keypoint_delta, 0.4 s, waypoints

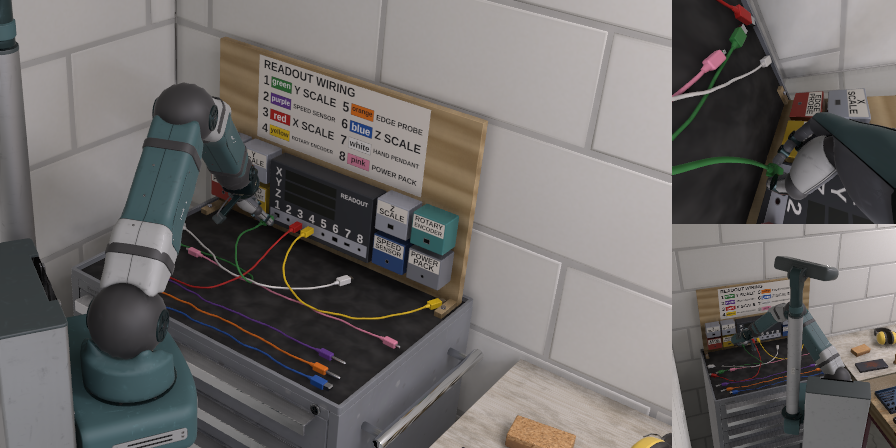R -91 1044 1921, 55 79 26, -48 4 88, 5, tips 12 23 124, 20 46 119, 5 40 64. Base. Camera 1118, 3 48 88, 100 -6 0

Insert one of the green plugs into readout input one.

R503500505497501504502500494t501504499i500497499m500500501 B500500500
